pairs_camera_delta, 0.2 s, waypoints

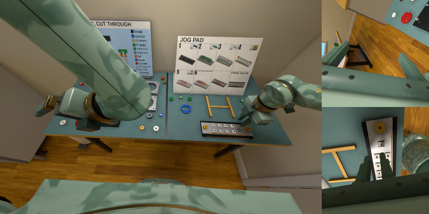R 369 65 524, -2 55 83, 4 83 -55, 20. L -232 29 300, -85 24 47, 53 32 78, 110. Base. Camera 1311, 0 -56 -83

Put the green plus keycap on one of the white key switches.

R: position x=+28 y=-38 z=+22 rotation rx=+0.2 ry=-3.9 rz=-5.9 | L: position x=+0 y=+0 z=+0 | base forward=+0 left=+0 turn_left=+0.0
